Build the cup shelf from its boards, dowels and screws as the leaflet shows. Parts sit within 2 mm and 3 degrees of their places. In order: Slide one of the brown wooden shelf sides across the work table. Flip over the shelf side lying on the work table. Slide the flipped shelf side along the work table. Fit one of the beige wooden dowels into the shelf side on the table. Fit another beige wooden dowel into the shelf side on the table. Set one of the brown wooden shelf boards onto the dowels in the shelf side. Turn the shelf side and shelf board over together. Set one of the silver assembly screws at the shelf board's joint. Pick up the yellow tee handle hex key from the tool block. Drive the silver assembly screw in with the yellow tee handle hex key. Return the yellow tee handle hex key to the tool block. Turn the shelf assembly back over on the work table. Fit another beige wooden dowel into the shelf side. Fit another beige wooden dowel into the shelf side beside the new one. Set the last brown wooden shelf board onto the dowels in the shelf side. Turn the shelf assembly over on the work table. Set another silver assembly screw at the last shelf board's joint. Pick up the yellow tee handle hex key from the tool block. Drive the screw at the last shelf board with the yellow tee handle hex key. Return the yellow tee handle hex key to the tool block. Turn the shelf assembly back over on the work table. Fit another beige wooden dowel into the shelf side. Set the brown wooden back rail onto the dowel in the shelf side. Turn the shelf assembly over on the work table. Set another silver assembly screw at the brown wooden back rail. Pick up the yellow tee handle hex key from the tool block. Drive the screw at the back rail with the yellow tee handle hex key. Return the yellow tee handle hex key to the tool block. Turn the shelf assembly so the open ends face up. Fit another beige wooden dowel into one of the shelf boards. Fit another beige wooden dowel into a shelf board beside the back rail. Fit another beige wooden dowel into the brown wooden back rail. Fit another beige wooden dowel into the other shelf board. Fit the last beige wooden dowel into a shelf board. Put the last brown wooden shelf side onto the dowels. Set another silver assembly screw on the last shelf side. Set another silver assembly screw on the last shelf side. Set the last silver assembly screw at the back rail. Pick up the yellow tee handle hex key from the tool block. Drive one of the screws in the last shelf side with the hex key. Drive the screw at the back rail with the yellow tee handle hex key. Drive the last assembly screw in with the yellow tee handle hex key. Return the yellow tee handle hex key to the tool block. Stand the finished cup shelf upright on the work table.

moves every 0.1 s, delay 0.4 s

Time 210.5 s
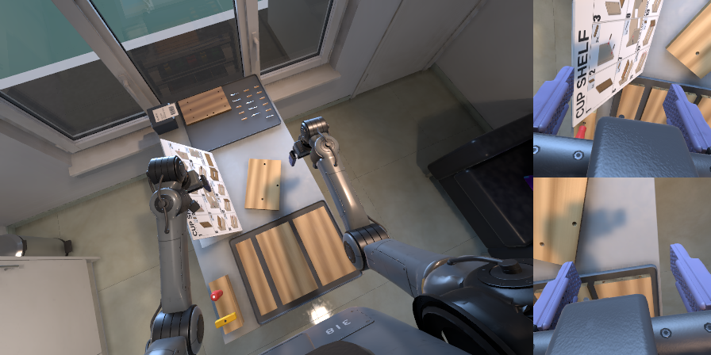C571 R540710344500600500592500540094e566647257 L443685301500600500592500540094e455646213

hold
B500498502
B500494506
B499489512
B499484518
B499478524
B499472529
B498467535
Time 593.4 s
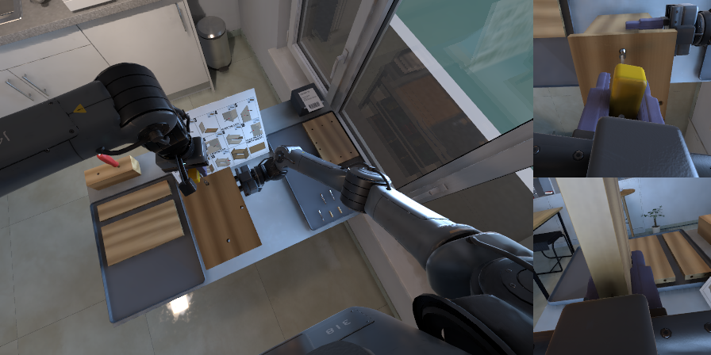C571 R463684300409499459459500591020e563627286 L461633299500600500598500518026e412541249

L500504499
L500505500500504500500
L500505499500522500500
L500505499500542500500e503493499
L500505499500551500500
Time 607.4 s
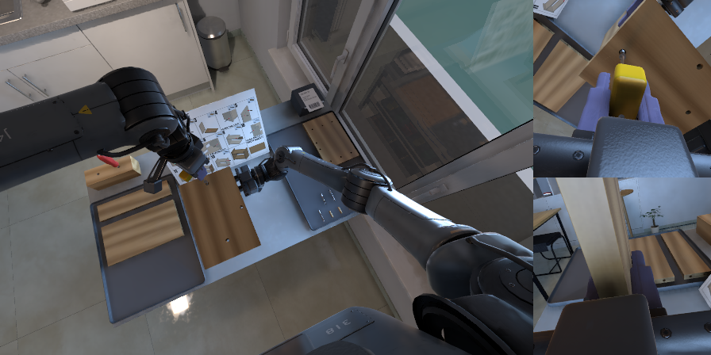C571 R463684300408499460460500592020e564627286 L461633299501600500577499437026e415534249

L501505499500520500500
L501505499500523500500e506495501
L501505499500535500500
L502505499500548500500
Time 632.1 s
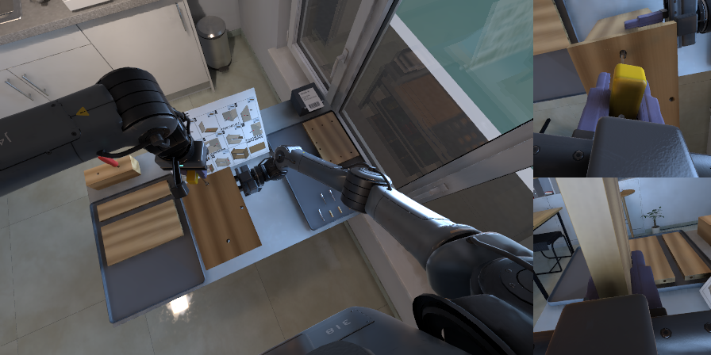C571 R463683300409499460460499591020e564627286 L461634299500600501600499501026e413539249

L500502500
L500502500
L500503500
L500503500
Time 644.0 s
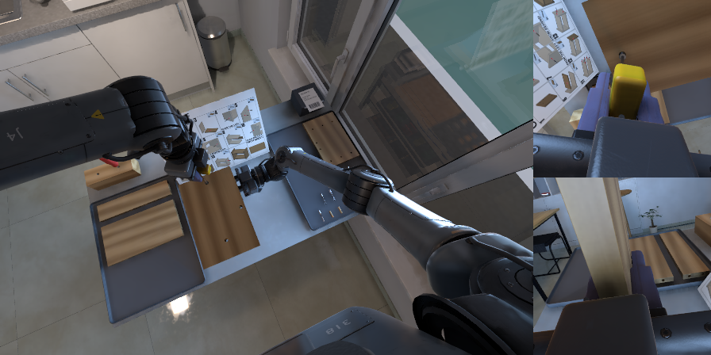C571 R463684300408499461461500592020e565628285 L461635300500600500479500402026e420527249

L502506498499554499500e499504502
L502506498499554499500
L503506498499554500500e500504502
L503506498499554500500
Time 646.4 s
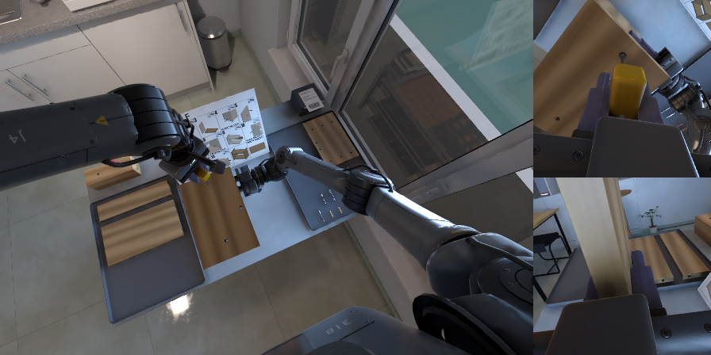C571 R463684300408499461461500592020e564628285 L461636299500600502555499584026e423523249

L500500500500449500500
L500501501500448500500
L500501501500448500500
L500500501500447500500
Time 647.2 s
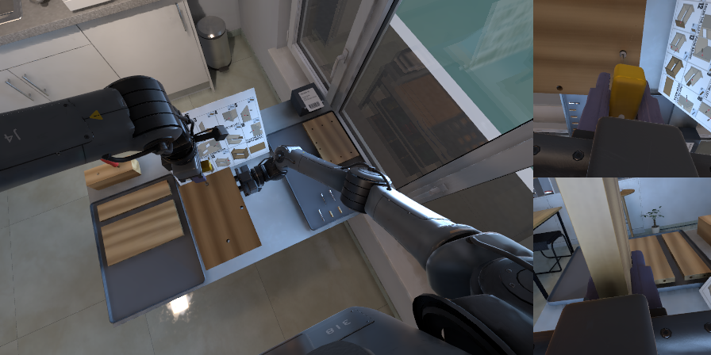C571 R463684300409499460460499591020e563627286 L462635299500600500463500593026e418530249

L499500500500447500500
L499500500500447500500e495510500
L499500500500447500500e499502500
L499500500500448500500e500499500
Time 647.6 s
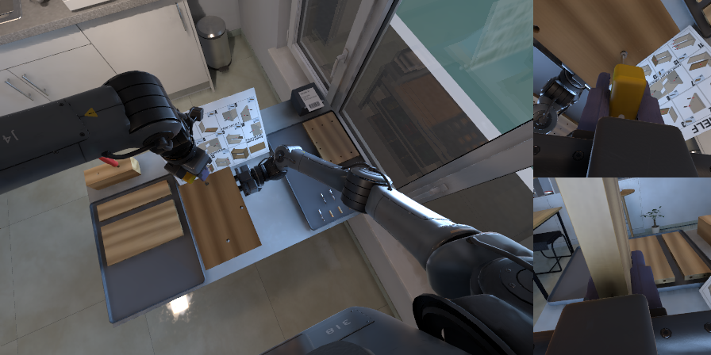C571 R463683300409499460460499591020e564627286 L462634299500600500407500538026e415535249

L500500500500448500500e499501500
L500500500500447500500e500499500
L499500500500447500500e499501500
L499500500500447500500e500498499
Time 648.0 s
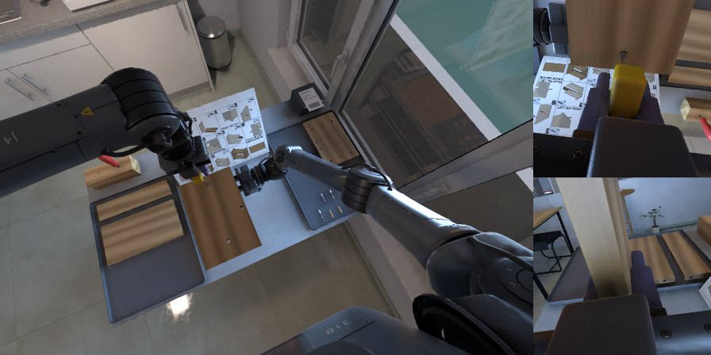C571 R463683300409499460460499591020e564627286 L461634299500600500409500458026e413539249

L499500499500447499500e500499499
L500500499500448499500e498503500
L500500500500448500500e500500500
L500500501499447500500e500501500
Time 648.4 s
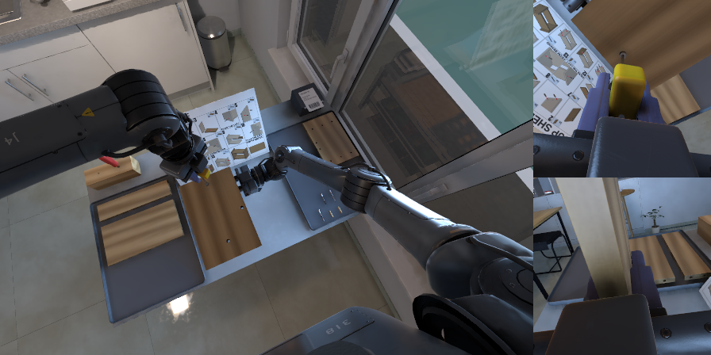C571 R463684300409499460460499591020e563627286 L461635299500600500468500405026e413540249

L500500500499447499500e501498500
L500500500500447500500
L500500500500448500500e499503500
L501500499500451500500e501497499
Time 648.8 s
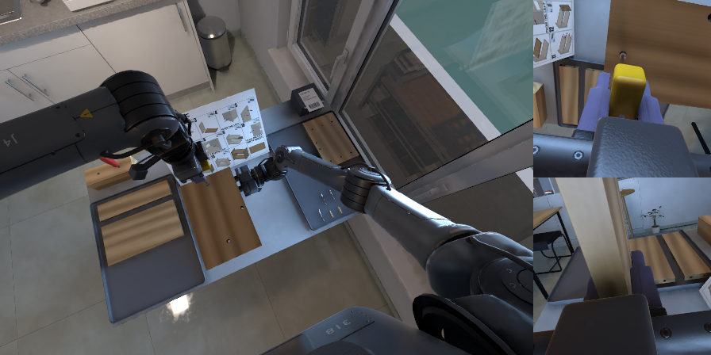C571 R463684300409499459459499591020e563627286 L461635299500600501547500412026e413540249

L500499499500470500500
L500499500500490500500
hold
hold
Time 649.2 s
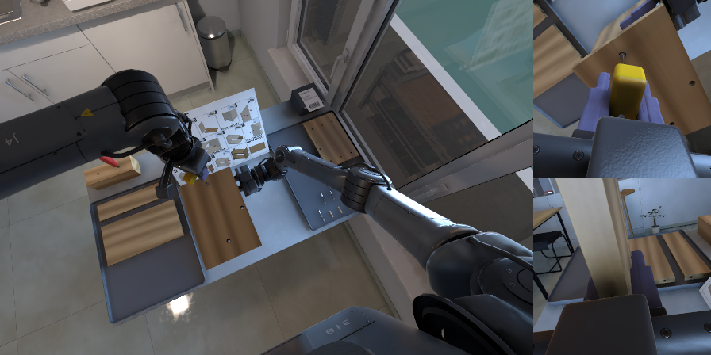C571 R463684300409499460460499591020e563627286 L461635299501600500596500474026e413541249

L500501500500499500500
L499501500500498500500
L499501500
L500502500
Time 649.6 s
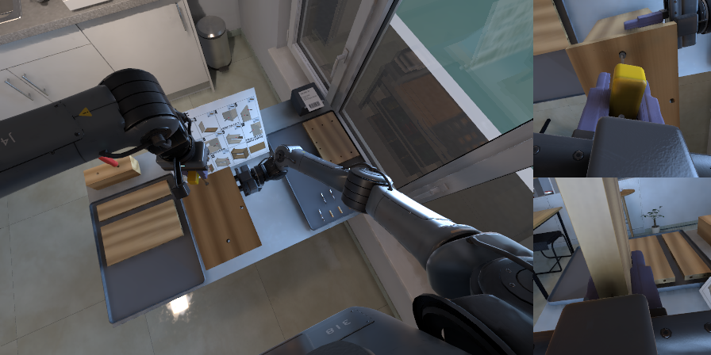C571 R463683300409499460460499591020e564627286 L461634299500600500600500501026e413539249

L500502500
L500503500
L499503500
L500502500
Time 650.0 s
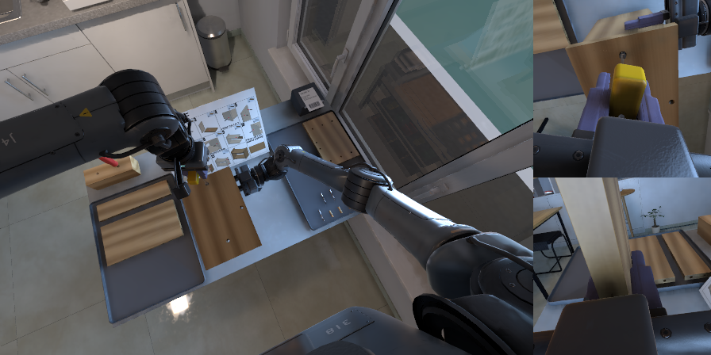C571 R463683300409499460460499591020e564627286 L461635299500600500600500503026e413540249

hold
hold
L500504499
L499505499500503500500
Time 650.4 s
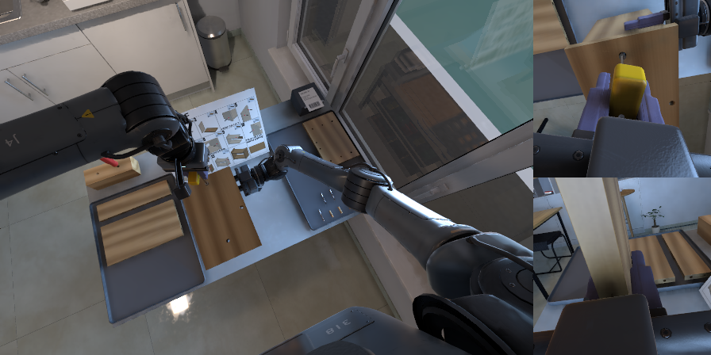C571 R463683300409499460460499591020e564627286 L461636299501600501600499502026e413540249

L499506499500521500500e502495501
L499506499500540500500
L500506498500550501500
L501506498499551501500e508491502
L501506498499540501500
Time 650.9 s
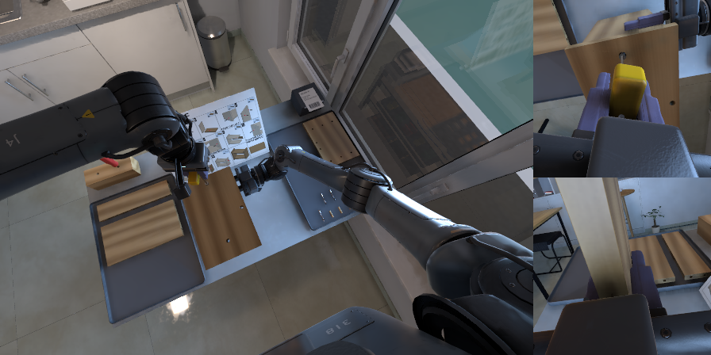C571 R463683300409499460460500591020e564627286 L461636299501600501600499501026e413540249

L500506497500527500500
L501506497500522500500
L501506498499521500500
L501506498499521500500e506496502
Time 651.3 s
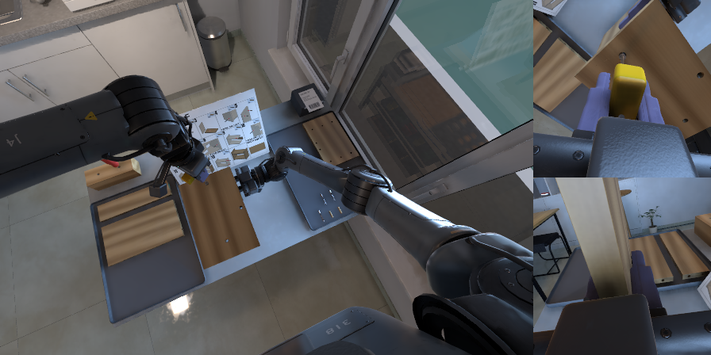C571 R463684300408499461461500592020e564628285 L461637299501600501581500442026e415537249

L501506498499521500500
L501506498499521500500
L501506497500520500500
L501506498500520500500
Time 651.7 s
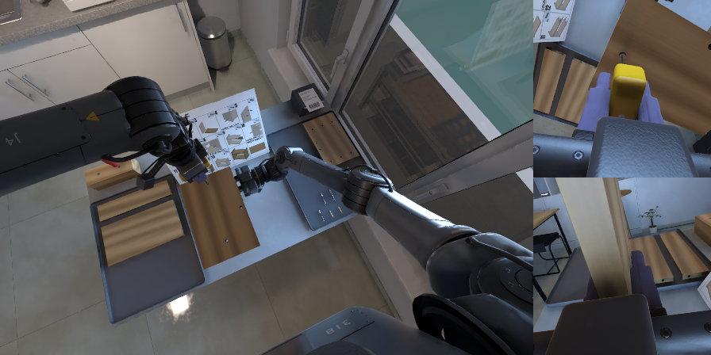C571 R463684300408499461461500592020e564628285 L461636299500600501559500420026e415535249

L501506498499521500500
L501506499499521500500
L501506497500523500500
L502506497500534500500e507493501
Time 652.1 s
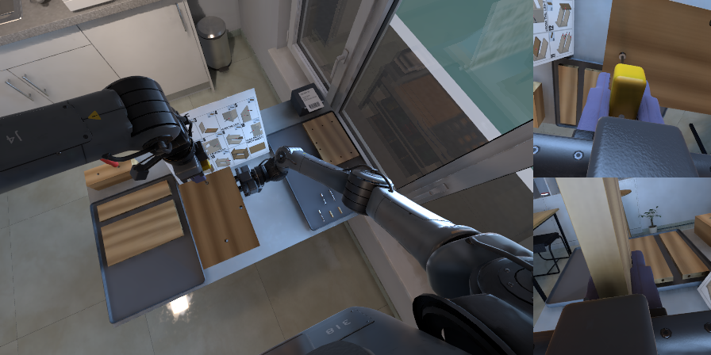C571 R463684300408499461461500592020e565628285 L461636299500600501537501407026e417532249

L502506498499547500500
L502507499499553500500
L502507498500554500500e505497501
L502507497500554500500
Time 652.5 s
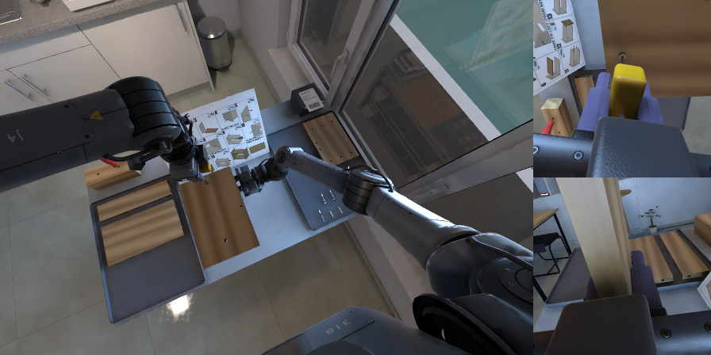C571 R463684300408499462462500592020e565628285 L461636300500600501511501401026e418531249

L503507497499555500500e500503502
L503507498499555500500
L502506498499554499500e500501501
L502506497499554499500
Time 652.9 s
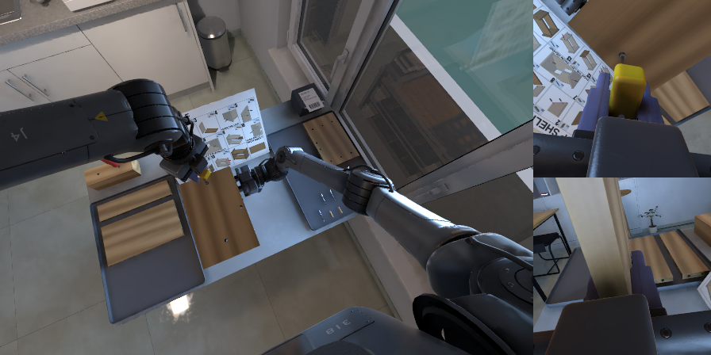C570 R463684300408499462462500592020e565628285 L461636300500600501444500417026e421527249

L502506498499554499500e497505501
L502506498499554499500
L502506497500554499500e498504501
L502506496500554499500
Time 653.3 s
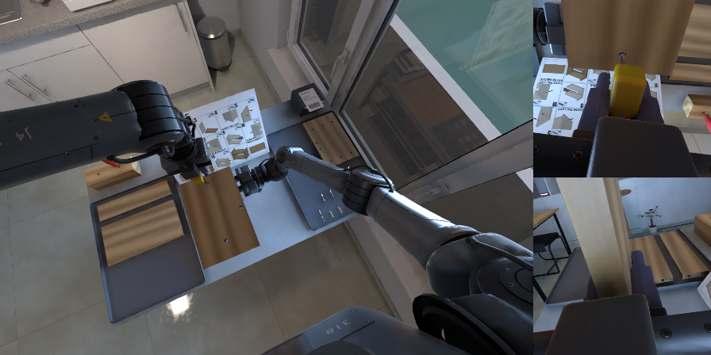C570 R463684300408499462462500592020e565628285 L461636300499600500402499479026e422526250

L502506497499554499500e499504501
L502506496499555500500
L502506496499555500500e499504502
L502506497498554500500
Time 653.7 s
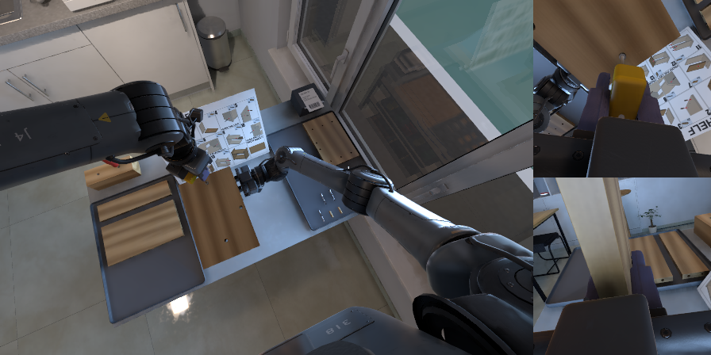C571 R463684300408499462462500592020e565628285 L461637300499600501415499553026e422526249

L501507497498554499500e499505502
L501507496499554499500
L502507496499551500500
L502507497498533500500
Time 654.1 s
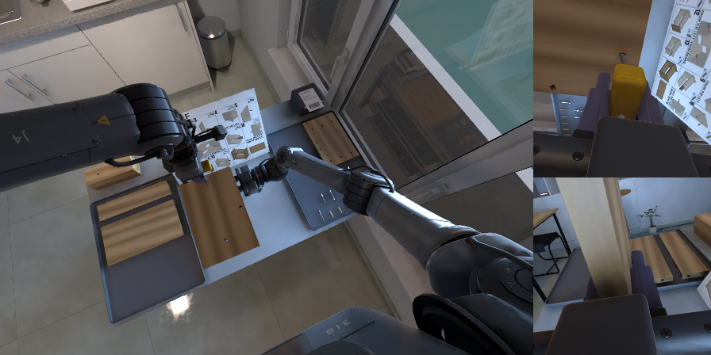C571 R463684300408499462462500592020e565628285 L461637299499600502476498597026e422526249

L501507497498514499500
hold
hold
L502504497499502500500
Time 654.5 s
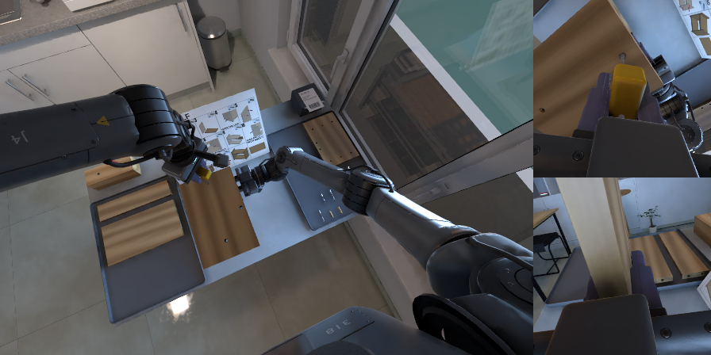C571 R463684300408499462462500592020e565628285 L461637299499600502547498588026e423524249

L502501497499500500500
L501498497
L500495498499497499500
L500495499499479499500
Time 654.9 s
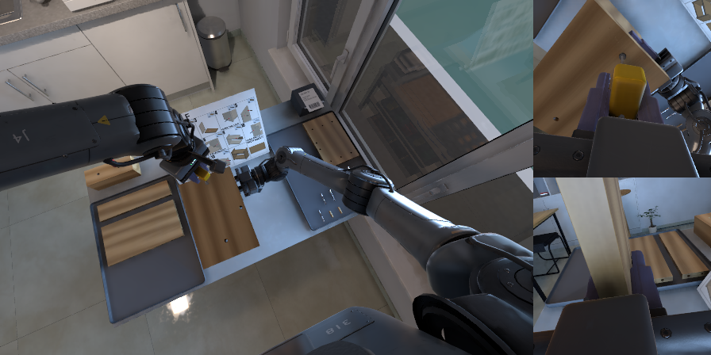C571 R463684300408499462462500592020e565628285 L461637299500600501555499584026e424524249

L501497500500458500500
L501500500500449500500
L500500501500447500500
L500500501500447500500
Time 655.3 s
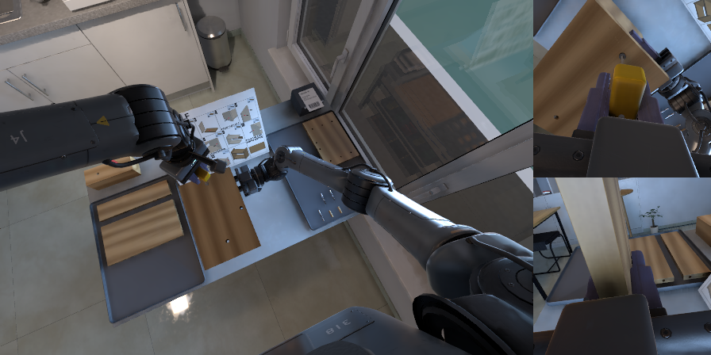C571 R463684300408499460460499592020e564627286 L461636298500600501552499585026e423523249

L500500501500448500500
L500501501500448500500
L499501501500447500500
L500500501500447500500e495511501
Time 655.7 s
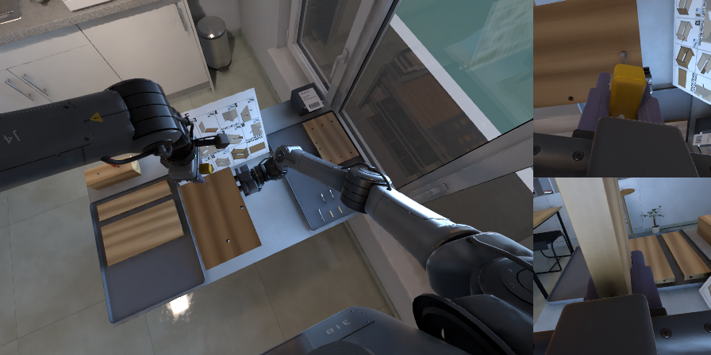C571 R463684300409499460460499591020e563627286 L462635299500600500483500598026e419529249

L500500501500448500500
L500500501500448500500
L499500500500447500500
L499500500500447500500e499503500
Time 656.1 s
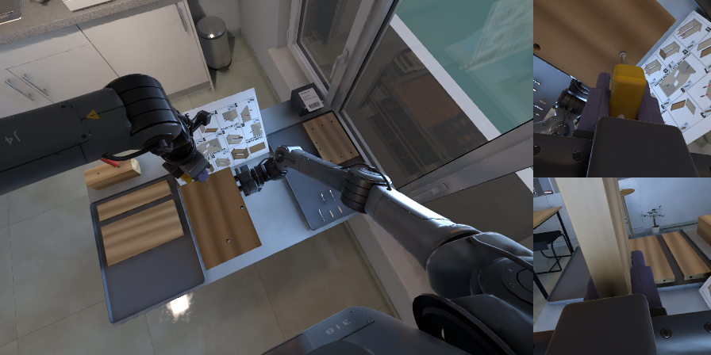C571 R463684300409499460460499591020e563627286 L461636299500600500416500555026e415535249

L500500500500448500500e501497500
L500500500500448500500e500500500
L499500499500447499500e500499499
L498500499500447499500
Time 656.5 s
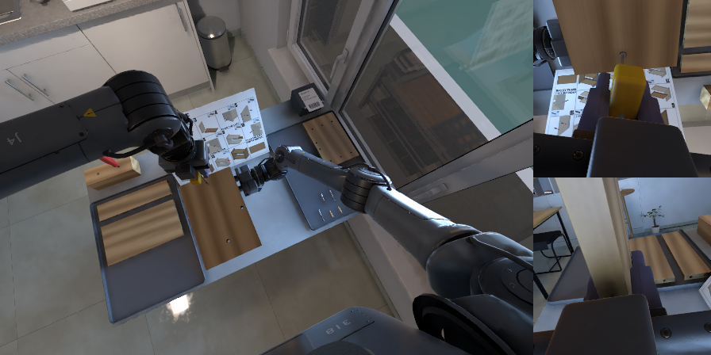C571 R463684300409499460460499591020e563627286 L461635299500600500403500477026e413541250

L499499500500447500500e500501500
L500500501499447500500e502498501
L500500501499448500500e501500501
L500500499500447500500e500498500
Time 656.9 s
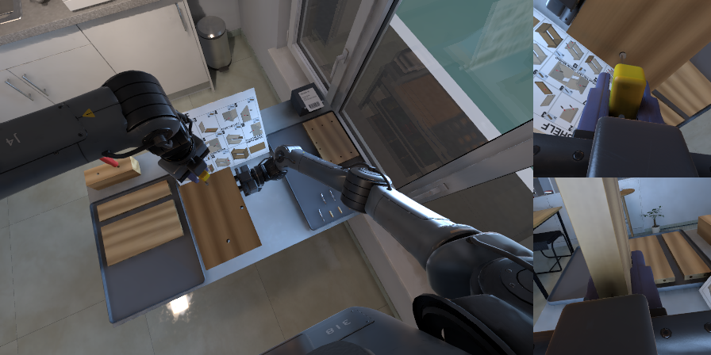C571 R463684300409499460460499591020e564627286 L461635299500600500450500414026e413540249

L500500499500447500500
L501500500500448500500e500498499
L501500499500447500500e501498499
Re500499500 L500499499500447500500
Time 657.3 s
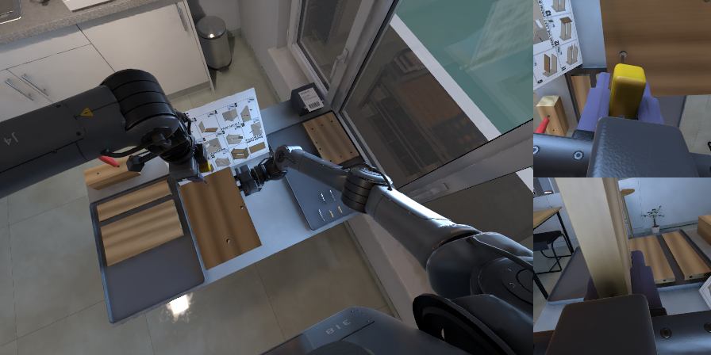C571 R463683300409499460460499591020e564627286 L461635299500600500528500404026e413540249

L499500500500451499500e499500500
L499500501500470499500
L500500500500490500500
hold
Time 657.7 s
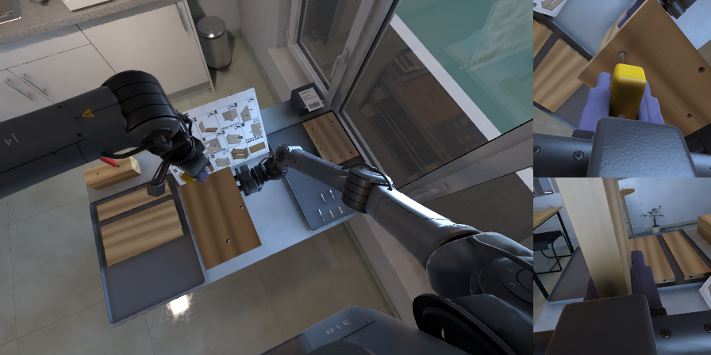C571 R463683300409499460460499591020e564627286 L461635299500600500589500455026e413540249

hold
L500500500500497500500
L501500501500495500500
L500501501500497500500e502498501
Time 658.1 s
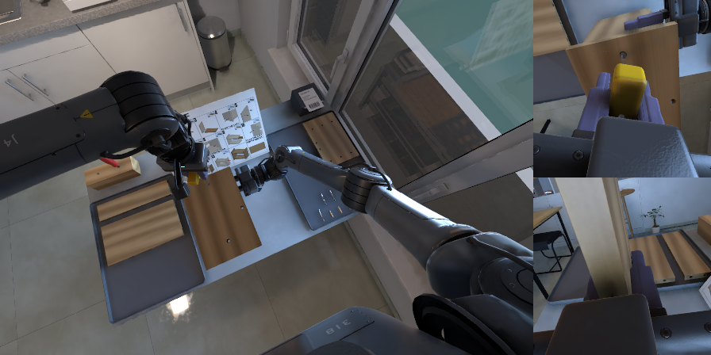C571 R463684300409499460460499591020e564627286 L461635299501600501600499501026e412540249

L500502500
L500503500
L500503500
L500504500
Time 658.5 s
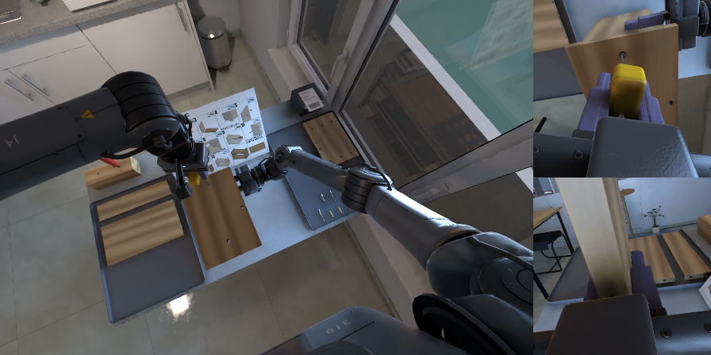C571 R463684300409499460460499591020e564627286 L461636299500600501600500505026e412541249

L500503499
hold
L500503499
hold
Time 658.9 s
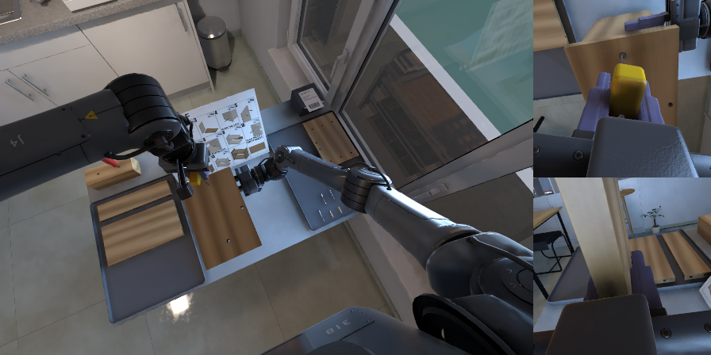C571 R463684300409499460460499591020e563627286 L461637299500600500600500506026e413541250

hold
L500504499
L500505499500503500500
L500505499500521500500
L500505499500540500500
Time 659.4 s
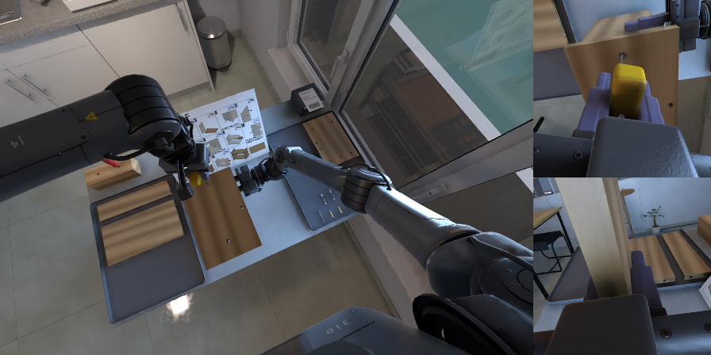C571 R463684300409499460460499591020e563627286 L461637299500600501600500506026e413541250

L500505499499550500500e506490501
L500505498499552500500
L500505498500541500500
L501505497500528500500
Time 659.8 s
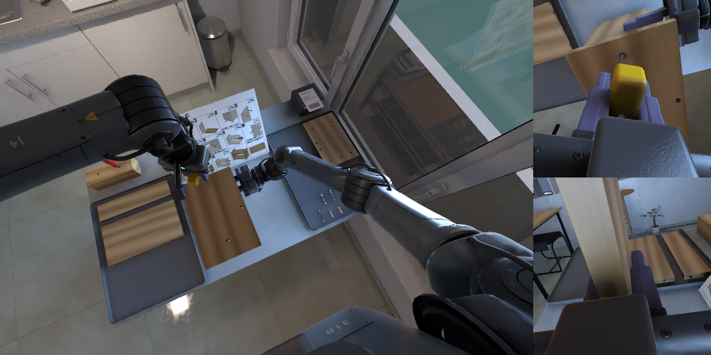C570 R463684300408499461461500592020e563627286 L461637299500600501599500486026e413540249

L502505498499522501500
L502505498499521501500e507495502
L501505498499521500500
L500505498499521499500
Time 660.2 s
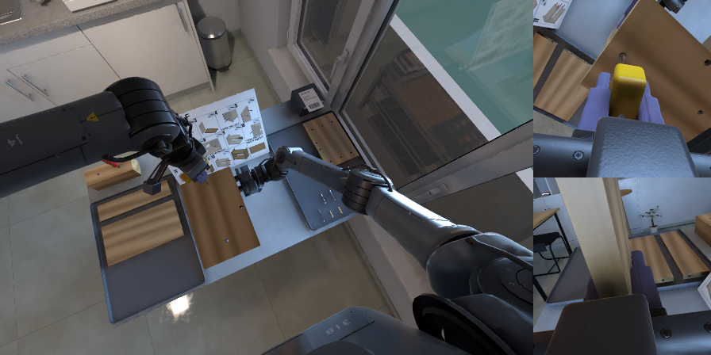C571 R463684300408499461461500592020e564628285 L461637299501600501573500432026e414537249

L500505499499521499500
L501505498500521500500
L501505498500521500500
L502505498499521500500e505495502
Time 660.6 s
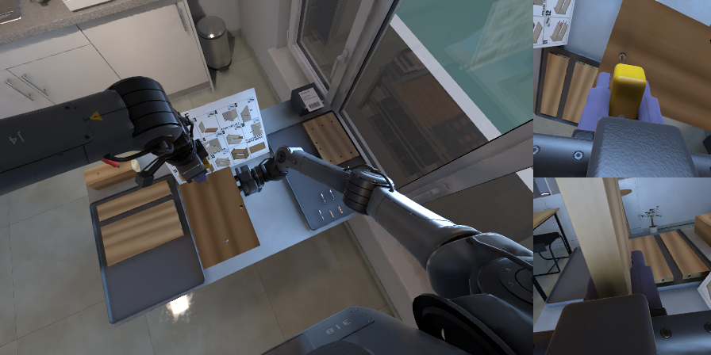C571 R463683300408499461461500592020e565628285 L461637299500600501554501416026e416534249

L502505499499521500500
L502505498500524500500
L501505497500535499500
L501505498499548499500e508491500
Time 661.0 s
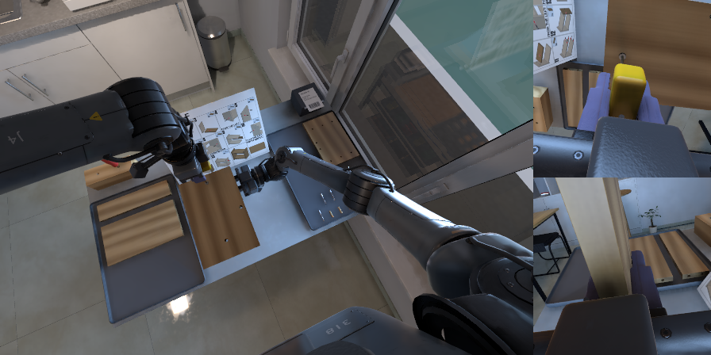C571 R463683300408499461461500592020e565628285 L461637300500600501530501405026e417532249

L502505499499554500500
L503505499499555500500e506497502
L503505497500555500500
L502505498500554499500e499502501
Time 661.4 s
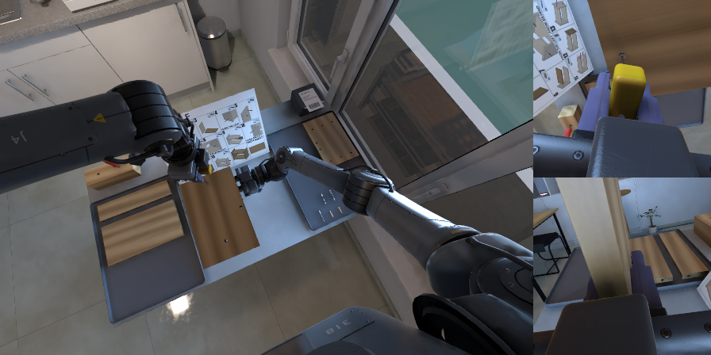C571 R463684300408499462462500592020e565628285 L461637300500600501490501400026e419530249

L502505498499555499500
L502505498499555499500e499504501
L502505498499555499500
L502505498499555499500e499503501
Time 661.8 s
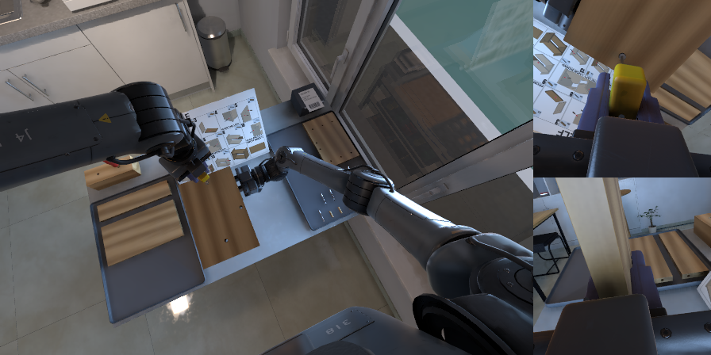C571 R463684300408499462462500592020e565628285 L461637300499600501424500435026e422526250

L502505498499555499500
L502505497499554499500e499503501
L501505496500555499500
L502505496500555500500e499503501
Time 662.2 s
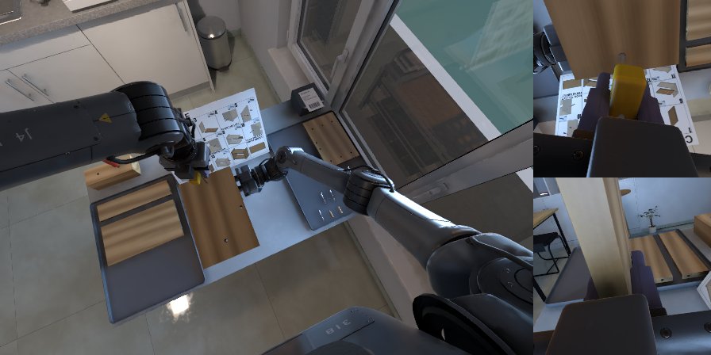C571 R463684300408499462462500592020e565628285 L461637300499600500400499507026e422526250

L502505497499555500500
L502505497498555500500e500504502
L502505497498555500500
L500505496499555499500e499503501
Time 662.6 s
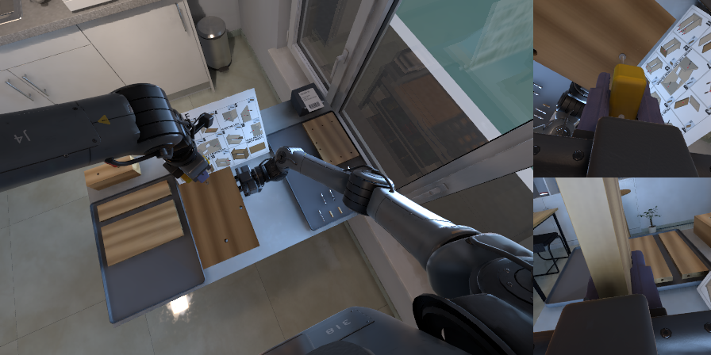C571 R463684300408499462462500592020e565628285 L461637300500600502433498574026e422526249

L500505496499555499500
L501505497498551500500
L501505497498533500500
L501505496499515500500
